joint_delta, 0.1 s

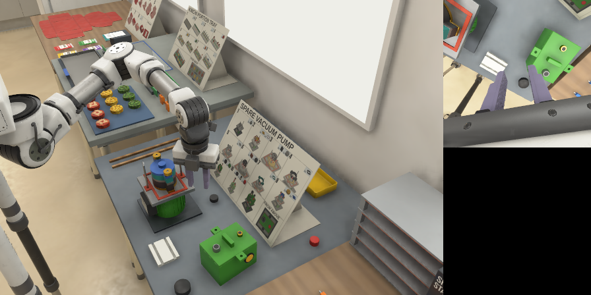R joints -31 104 86 118 76 88 46, 613 -205 247, 0 0 -100, 74 -67 0, 33. Torso joints 690. Base. Camera 312 -935 953, 36 71 -60, 88 -48 -3

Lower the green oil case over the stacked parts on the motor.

R525508512478496491405500 B500500500
